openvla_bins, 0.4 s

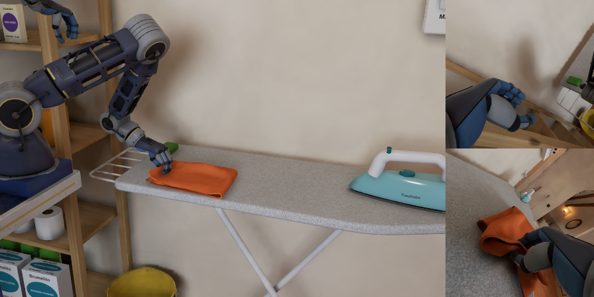R -185 66 1406, 26 93 26, 90 -14 -41, 2, tips 15 38 100, 19 53 105, 4 52 104, -11 51 103. L -461 -330 1337, 9 87 49, -50 47 -73, 31, tips 12 -18 104, 18 -61 105, 3 -61 105, -11 -61 103. Camera 1465, 0 -93 -36

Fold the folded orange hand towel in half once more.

132 127 126 137 120 148 0 130 135 122 127 124 125 128 124 127 128 126 128 128 128 128 128 128 128 96 128 128 128 128 128 128 128 128 128 128 128 128
